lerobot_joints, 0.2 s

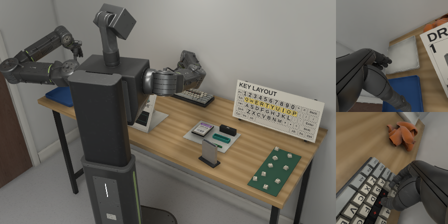R joints 67 15 -64 45 83 -66 -49, 641 -87 47, -4 -12 -99, 35 93 -13, 15, tips 13 20 105, 12 57 105, 5 37 62, -8 33 55, -18 33 50. L joints 122 99 -102 133 74 -81 44, 396 383 275, 0 0 -100, -98 -18 0, 81, tips 13 10 103, 18 -89 104, 3 -90 105, -11 -90 102, -24 -88 86. Torso joints 714. Base. Camera -1190 -652 1096, 79 27 -54, 30 -95 -5
{"right_j1.pos": 66.7, "right_j2.pos": 15.0, "right_j3.pos": -64.4, "right_j4.pos": 45.1, "right_j5.pos": 82.6, "right_j6.pos": -65.9, "right_j7.pos": -48.5, "right_grip.pos": 18, "right_thumb_x.pos": 12.7, "right_thumb_y.pos": 19.6, "right_thumb_z.pos": 104.7, "right_index_x.pos": 12.4, "right_index_y.pos": 57.2, "right_index_z.pos": 104.7, "right_middle_x.pos": 5.1, "right_middle_y.pos": 36.8, "right_middle_z.pos": 62.2, "right_ring_x.pos": -8.3, "right_ring_y.pos": 33.5, "right_ring_z.pos": 55.5, "right_little_x.pos": -17.6, "right_little_y.pos": 32.9, "right_little_z.pos": 50.2, "left_j1.pos": 121.9, "left_j2.pos": 98.6, "left_j3.pos": -101.6, "left_j4.pos": 133.0, "left_j5.pos": 74.1, "left_j6.pos": -81.2, "left_j7.pos": 44.4, "left_grip.pos": 100, "left_thumb_x.pos": 12.7, "left_thumb_y.pos": 10.3, "left_thumb_z.pos": 103.3, "left_index_x.pos": 17.7, "left_index_y.pos": -89.0, "left_index_z.pos": 104.3, "left_middle_x.pos": 3.3, "left_middle_y.pos": -89.5, "left_middle_z.pos": 105.2, "left_ring_x.pos": -10.5, "left_ring_y.pos": -90.1, "left_ring_z.pos": 102.1, "left_little_x.pos": -23.7, "left_little_y.pos": -87.9, "left_little_z.pos": 85.7, "t1.pos": 713.7, "forward.pos": 0.0, "left.pos": 0.0, "turn_left.pos": 0.0}

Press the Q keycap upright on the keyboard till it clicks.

{"right_j1.pos": 66.1, "right_j2.pos": 15.2, "right_j3.pos": -64.4, "right_j4.pos": 45.2, "right_j5.pos": 82.6, "right_j6.pos": -65.5, "right_j7.pos": -48.8, "right_grip.pos": 20, "right_thumb_x.pos": 12.9, "right_thumb_y.pos": 20.0, "right_thumb_z.pos": 104.7, "right_index_x.pos": 13.3, "right_index_y.pos": 59.3, "right_index_z.pos": 105.8, "right_middle_x.pos": 5.0, "right_middle_y.pos": 36.9, "right_middle_z.pos": 61.7, "right_ring_x.pos": -8.3, "right_ring_y.pos": 33.6, "right_ring_z.pos": 54.8, "right_little_x.pos": -18.2, "right_little_y.pos": 32.9, "right_little_z.pos": 49.4, "left_j1.pos": 121.9, "left_j2.pos": 98.4, "left_j3.pos": -101.6, "left_j4.pos": 132.8, "left_j5.pos": 74.2, "left_j6.pos": -81.3, "left_j7.pos": 44.5, "left_grip.pos": 100, "left_thumb_x.pos": 12.6, "left_thumb_y.pos": 10.3, "left_thumb_z.pos": 103.3, "left_index_x.pos": 17.7, "left_index_y.pos": -89.0, "left_index_z.pos": 104.3, "left_middle_x.pos": 3.3, "left_middle_y.pos": -89.5, "left_middle_z.pos": 105.2, "left_ring_x.pos": -10.5, "left_ring_y.pos": -90.1, "left_ring_z.pos": 102.1, "left_little_x.pos": -23.7, "left_little_y.pos": -87.9, "left_little_z.pos": 85.7, "t1.pos": 713.2, "forward.pos": 0.0, "left.pos": 0.0, "turn_left.pos": 0.0}
